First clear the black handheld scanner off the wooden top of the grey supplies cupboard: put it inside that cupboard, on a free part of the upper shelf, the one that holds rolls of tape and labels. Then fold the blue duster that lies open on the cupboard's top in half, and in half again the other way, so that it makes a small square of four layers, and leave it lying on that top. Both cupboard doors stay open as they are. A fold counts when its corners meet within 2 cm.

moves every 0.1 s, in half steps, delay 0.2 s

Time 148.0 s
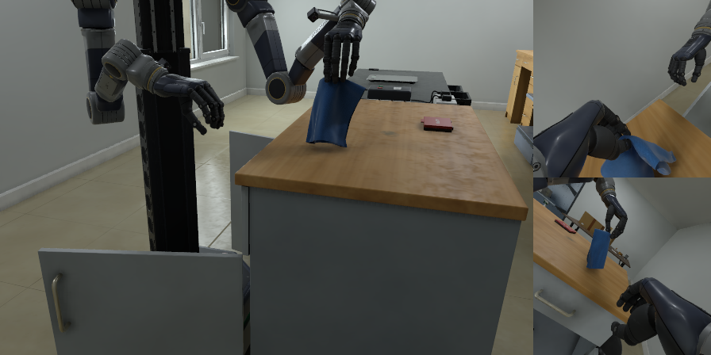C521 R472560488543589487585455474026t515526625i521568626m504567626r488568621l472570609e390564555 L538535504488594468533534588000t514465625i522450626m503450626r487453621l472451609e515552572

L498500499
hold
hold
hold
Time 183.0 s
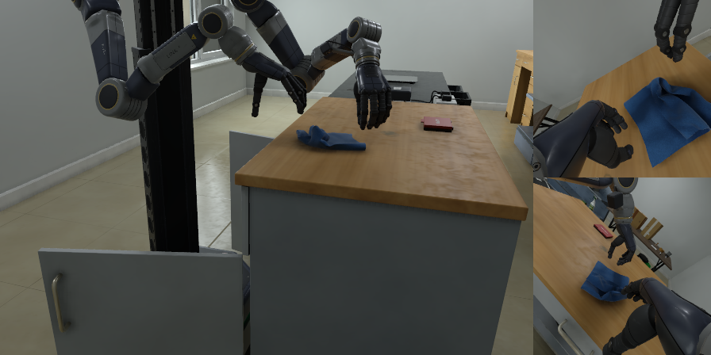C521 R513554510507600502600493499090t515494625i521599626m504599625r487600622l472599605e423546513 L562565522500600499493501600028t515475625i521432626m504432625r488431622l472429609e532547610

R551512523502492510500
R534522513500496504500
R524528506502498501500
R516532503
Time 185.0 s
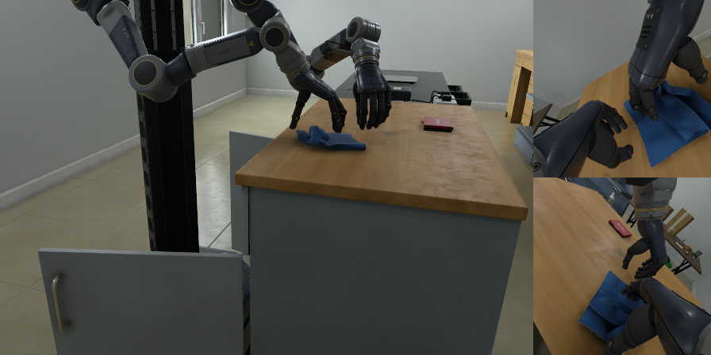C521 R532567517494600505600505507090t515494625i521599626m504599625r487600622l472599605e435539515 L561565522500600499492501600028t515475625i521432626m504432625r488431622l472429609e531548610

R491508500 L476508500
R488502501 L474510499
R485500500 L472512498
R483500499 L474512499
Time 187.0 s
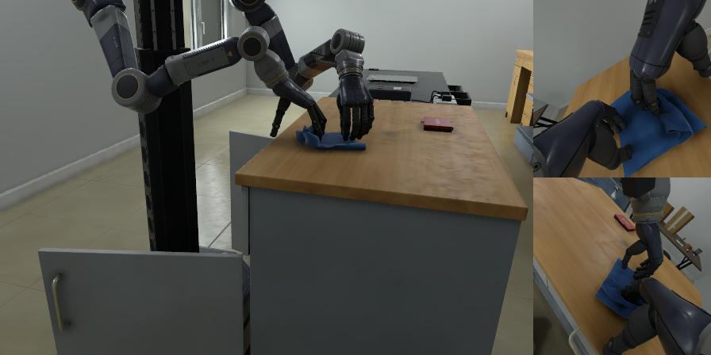C521 R519571516494600505600505507090t515494625i521599626m504599625r487600622l472599605e425547515 L552572521500600499492501600027t515474624i521432625m504432625r488431622l472429609e523553611

R498500499
Li500502500
Li500502500m500502500r500502500l500501500
Lt500500501i500501500m500501500l500501500
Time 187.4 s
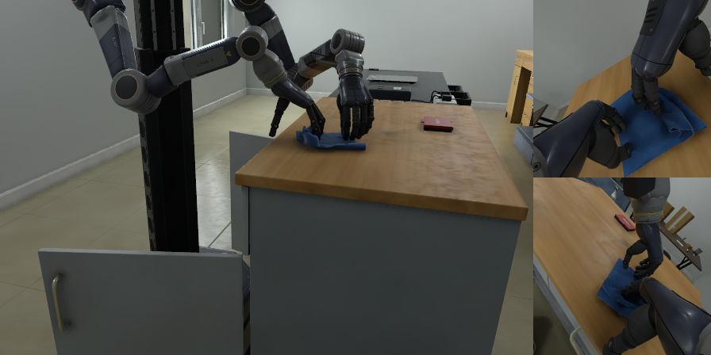C521 R519571516494600505600505507090t515494625i521599626m504599625r487600622l472599605e425546515 L552572521500600499492501600021t515470623i521434625m504432625r488436622l472434609e523553611

Lt500502501i500499500
R491500500 Li500499500r500501500l500502500
R484500501 Lm500501500r500501500
R478500499
R478498499 Lt500501500r500501500
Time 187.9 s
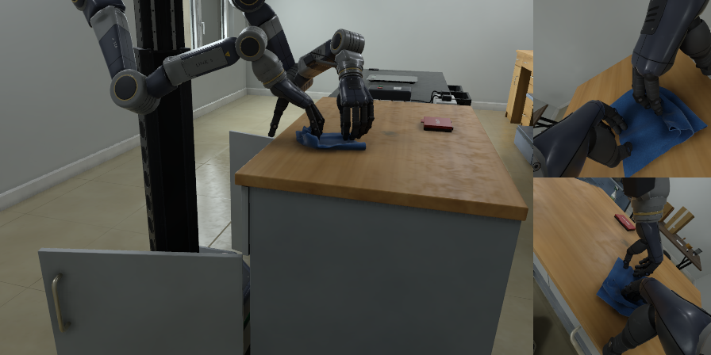C521 R518571516495600505600505507091t515494625i521600626m504600625r487600622l472599605e423547515 L552572521500600499492501600021t515470624i521434625m504434625r488438622l472436609e523553611

R478500501m500499501
R478502499 Lt500501500
R483500499
R485500500
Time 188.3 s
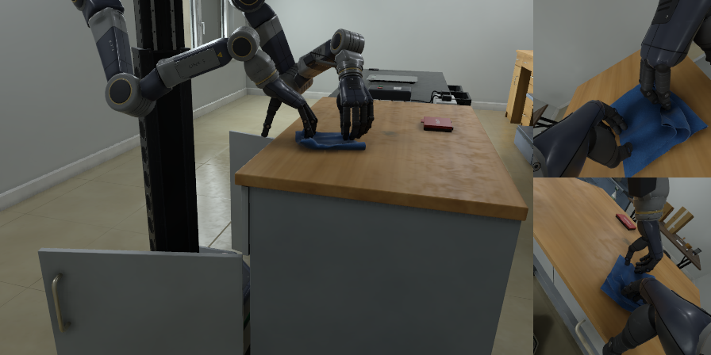C521 R514571515495600505600505507091t515494625i521599626m504600625r487600622l472599605e420549516 L552572521500600499492501600022t515471624i521434625m504434625r488439622l472436609e523553611

R489498500 Lt500501501
hold
hold
Rm501498500 Ll500501500
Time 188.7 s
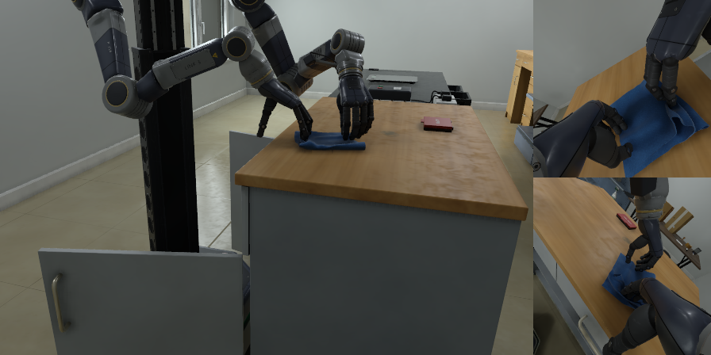C521 R512571515494600505600505507091t515494625i521599626m504600626r487600622l472599605e419550516 L552572521500600499492501600022t515472624i521434625m504434625r488439622l472436609e523553611

R497500503 Lr500501500
R490500502
R485500500
R481500498
R480500500
R480500500m499500500
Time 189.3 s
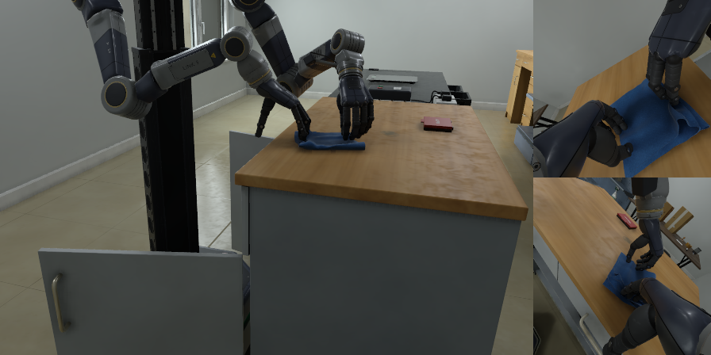C521 R510571515494600505600505507090t515494625i521599626m505599626r487600622l472599605e417551517 L552572521500600499492501600022t515472625i521434625m504434625r488440622l472437609e523553611

R483498499
R485498500
R487496500
R494482499
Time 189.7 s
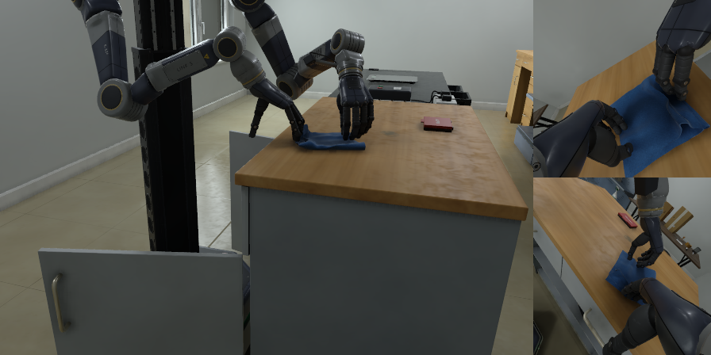C521 R506571515494600505600505507090t515494625i521599626m504599626r487600622l472599605e415553518 L552572521500600499492501600022t515472625i521434625m504434625r488440622l472437609e523553611

R504470502
R528474506
R550488510
R560496514
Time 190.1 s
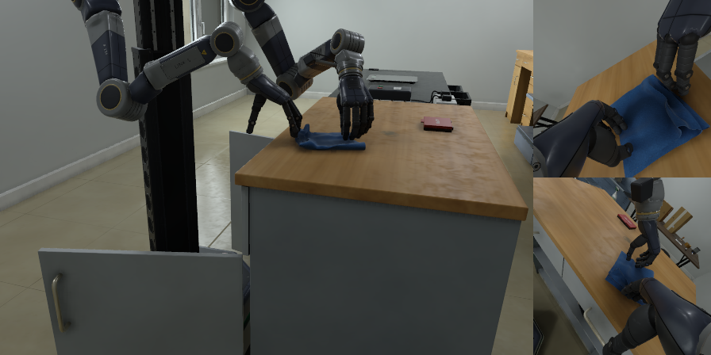C521 R507567515495600505600505507090t515494625i521599626m504599626r487600622l472599605e418550516 L552572521500600499492501600022t515472625i521434625m504434625r488440622l472437609e523553611

R557500515
R546502519501504498500
R537504525501508498500
R529506528499508497500
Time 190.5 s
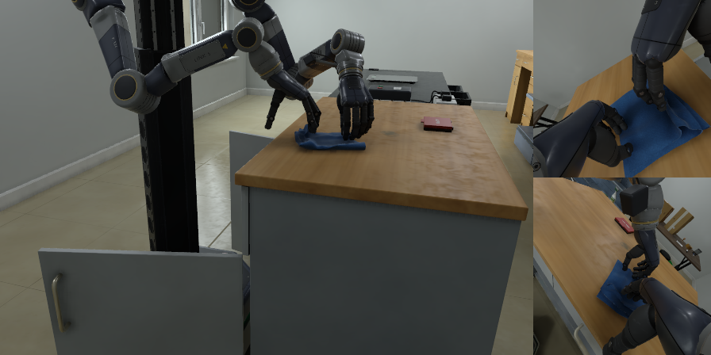C521 R520566518494600505600506507090t515494625i521599626m504599626r487600622l472599605e427545515 L552572521500600499492501600022t515472625i521434625m504434625r488440622l472437609e523553611

R523508528498508499500
R511506518500506500500
hold
R497498501
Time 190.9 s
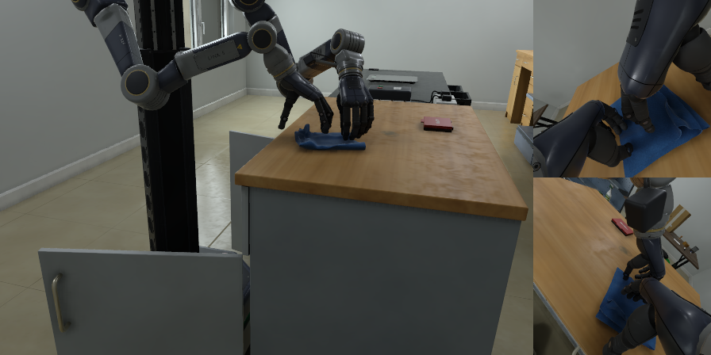C521 R526568523494600505600506501090t515494625i521599626m504599626r487600622l472599605e431544517 L552572521500600499492501600022t515472625i521434625m504434625r488440622l472437609e523553611

hold
R495496502
R485484504500504500500
R473474505500506500500
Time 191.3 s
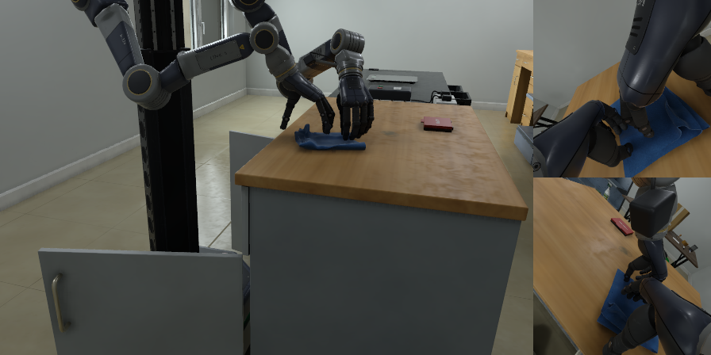C521 R526568524495600505600505501090t515494625i521599626m504599626r487600622l472599605e431544517 L552572521500600499492501600022t515472625i521434625m504435625r488440622l472437609e523553611

R463478505500504500500
R454488505500502500500
R449496505
R449502505 L497498501
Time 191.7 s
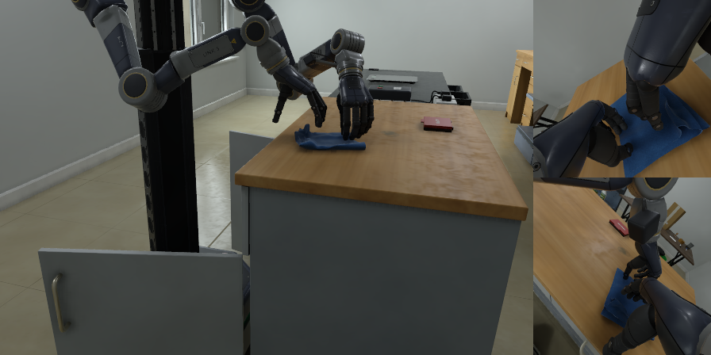C521 R519564525495600506600505497090t515494625i521599626m504599626r487600622l472599605e426547517 L552572521500600499492501600022t515472625i521434625m504435625r488440622l472437609e523553611

R461510504 L499492502
R477520503 L498488504498500499500
R489526504 L496488509494500499500
R497524501 L493492515489500500500t500503500i500498501m500497501r500493500l501492500e479510517
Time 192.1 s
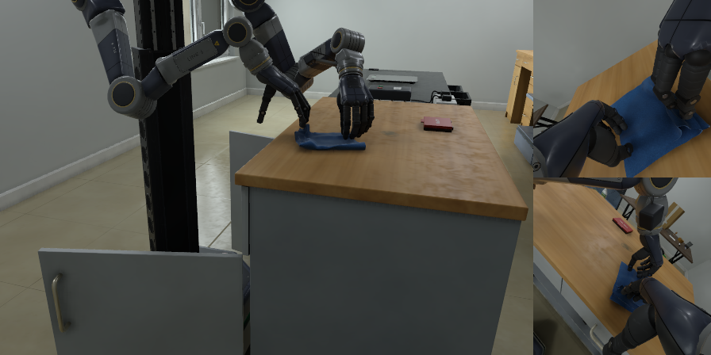C521 R511566526495600506600505497090t515494625i521599626m504599626r487600622l472599605e420552520 L552570521500600499492501600023t515472625i521434625m504434625r488440622l472437609e523553611

R504516500 L494494519487500499500
R511508500 L494494519487500499500r500493500
R514502502 L494496519487500499500m500499500
R514500502 L494496519489500500500r500498500
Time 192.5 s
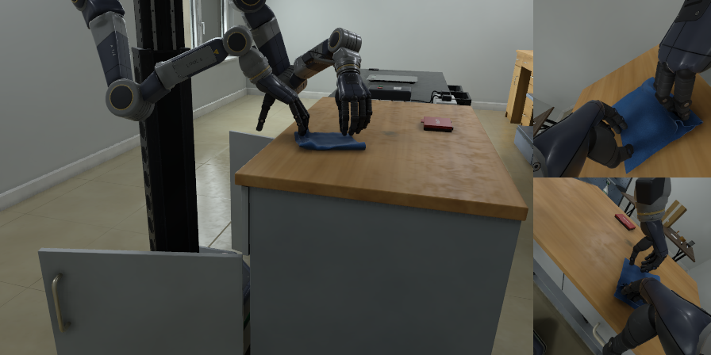C521 R512570526495600506600505497090t515494625i521599626m504599626r487600622l472599605e419552520 L551569525501599490492510599028t515475625i521432626m504432626r488433622l473430609e516556614

R514498502 L495496511494500499500
R513500501
R507502499
R500504500
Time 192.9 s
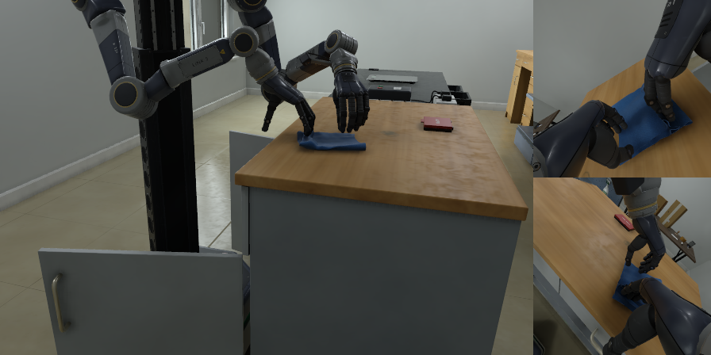C521 R516570526495600506600505497090t515494625i521599626m504599626r487600622l472599605e422551520 L551569527501599484492516598028t515475625i521432626m504431625r488431622l473430609e511558615

hold
hold
R497500501
hold
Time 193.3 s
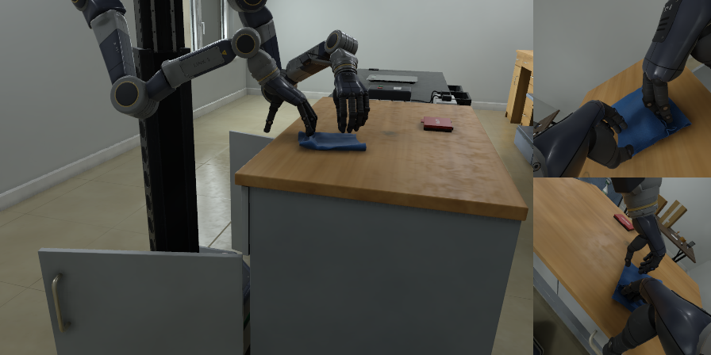C521 R516571526495600506600505497090t515494625i521599626m504599625r487600622l472599605e422551520 L551569527501599485492515599028t515475625i521432626m504431625r488431622l473430609e511558615

Ri499500499
R497500501m501501500
hold
R497502501
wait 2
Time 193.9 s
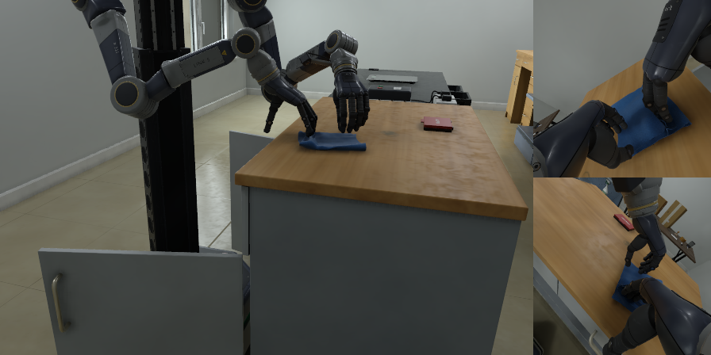C521 R516571526495600506600505497090t515494625i520599625m504599625r487600622l472599605e422551520 L551569527501599485492515599028t515475625i521432626m504431625r488431622l473430609e511558615

hold
L506506492513502501500
L512512483525502503500
Ri501500501 L511510485520500500500
Rm500500499 L502508495
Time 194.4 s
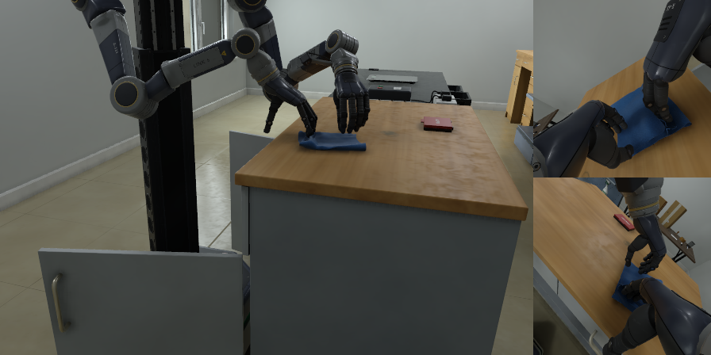C521 R516571526495600505600505497091t515494625i520599625m504600625r487600622l472599605e422551520 L552570526500600491493509599028t515475625i521432626m504431625r488431622l473430609e519555614

Rm499500500 L497506501
L497504503
hold
hold
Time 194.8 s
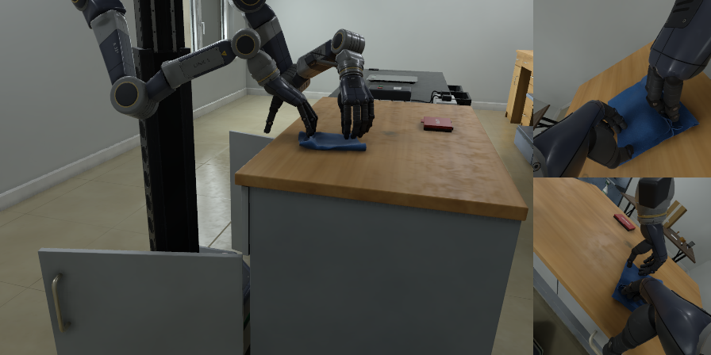C521 R516571526495600506600505497091t515494625i521600626m504600625r487600622l472599605e422551520 L553572525501600497493503600028t515475625i521432626m504432625r488431622l473430609e521554613

R494500499i500499500
R488500501i500499499
R484500501m500499500
R485500500
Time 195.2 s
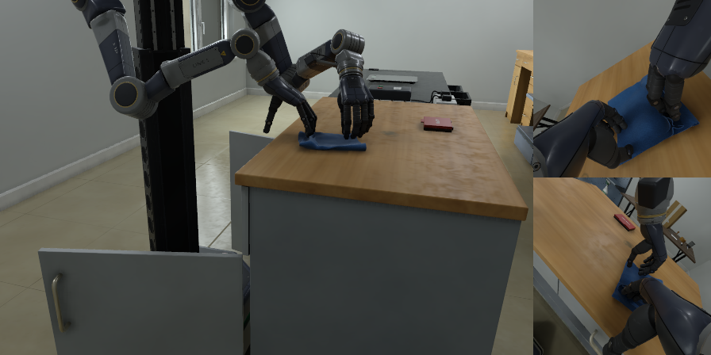C521 R515571526495600506600505497090t515494625i521599626m504600625r487600622l472599605e421552520 L553572525501600497493503600028t515474624i521432626m504432625r488431622l473430609e521554613

R485500500
R484500501i500501501 Lm499500500
R484500501
R487500500m500498501e491502496
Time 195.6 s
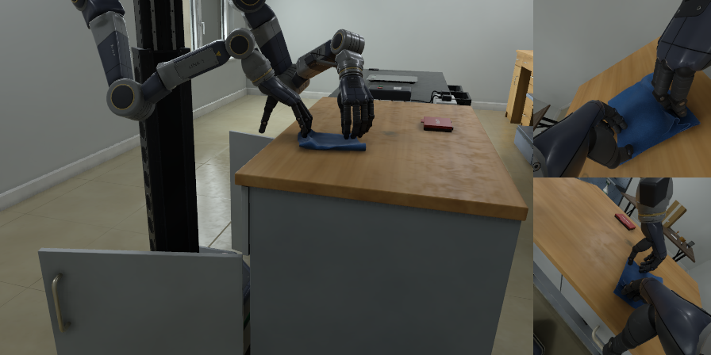C521 R512571526495600506600505497091t515494625i521599625m504601625r487600622l472599605e419553521 L553572525501600497493503600027t515474624i521432626m504432625r488431622l473430609e521554613

Ri500499500m500498501
Rm500497501 Lt500501500
R497500501
Lm501500500
